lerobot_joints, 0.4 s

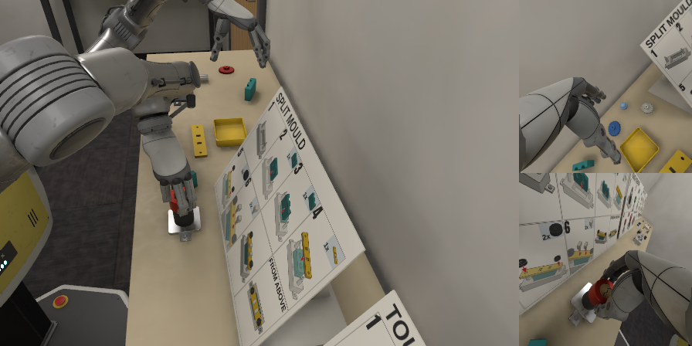R joints 134 10 -99 87 -64 96 -31, 414 138 76, 0 0 -100, 51 -86 0, 45, tips 13 19 134, 26 80 135, 7 80 135, -11 44 69. L joints 34 95 10 120 95 -94 40, 494 460 245, 0 0 -100, -100 0 0, 104, tips 9 10 133, 25 -112 135, 7 -113 135, -11 -113 131. Torso joints 478. Camera 602 -385 625, -4 75 -66, 100 8 4
{"right_j1.pos": 134.0, "right_j2.pos": 10.5, "right_j3.pos": -98.8, "right_j4.pos": 86.6, "right_j5.pos": -64.0, "right_j6.pos": 95.6, "right_j7.pos": -30.9, "right_grip.pos": 43, "right_thumb_x.pos": 13.3, "right_thumb_y.pos": 18.5, "right_thumb_z.pos": 134.0, "right_index_x.pos": 25.7, "right_index_y.pos": 79.8, "right_index_z.pos": 135.4, "right_middle_x.pos": 6.8, "right_middle_y.pos": 79.9, "right_middle_z.pos": 135.0, "right_ring_x.pos": -10.6, "right_ring_y.pos": 43.6, "right_ring_z.pos": 68.6, "left_j1.pos": 34.0, "left_j2.pos": 95.4, "left_j3.pos": 10.4, "left_j4.pos": 119.9, "left_j5.pos": 94.8, "left_j6.pos": -94.5, "left_j7.pos": 39.9, "left_grip.pos": 100, "left_thumb_x.pos": 8.8, "left_thumb_y.pos": 9.9, "left_thumb_z.pos": 133.1, "left_index_x.pos": 24.9, "left_index_y.pos": -112.5, "left_index_z.pos": 134.8, "left_middle_x.pos": 6.5, "left_middle_y.pos": -112.6, "left_middle_z.pos": 135.3, "left_ring_x.pos": -11.4, "left_ring_y.pos": -113.3, "left_ring_z.pos": 131.3, "t1.pos": 477.7}

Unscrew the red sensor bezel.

{"right_j1.pos": 134.1, "right_j2.pos": 14.8, "right_j3.pos": -95.0, "right_j4.pos": 95.9, "right_j5.pos": -75.9, "right_j6.pos": 88.3, "right_j7.pos": -45.7, "right_grip.pos": 29, "right_thumb_x.pos": 14.3, "right_thumb_y.pos": 40.7, "right_thumb_z.pos": 129.0, "right_index_x.pos": 24.8, "right_index_y.pos": 68.2, "right_index_z.pos": 133.4, "right_middle_x.pos": 6.8, "right_middle_y.pos": 68.9, "right_middle_z.pos": 132.0, "right_ring_x.pos": -10.6, "right_ring_y.pos": 44.1, "right_ring_z.pos": 63.9, "left_j1.pos": 33.8, "left_j2.pos": 95.4, "left_j3.pos": 10.6, "left_j4.pos": 120.0, "left_j5.pos": 94.7, "left_j6.pos": -94.4, "left_j7.pos": 39.9, "left_grip.pos": 100, "left_thumb_x.pos": 8.8, "left_thumb_y.pos": 9.9, "left_thumb_z.pos": 133.1, "left_index_x.pos": 24.9, "left_index_y.pos": -112.5, "left_index_z.pos": 134.8, "left_middle_x.pos": 6.5, "left_middle_y.pos": -112.6, "left_middle_z.pos": 135.3, "left_ring_x.pos": -11.4, "left_ring_y.pos": -113.3, "left_ring_z.pos": 131.3, "t1.pos": 478.6}
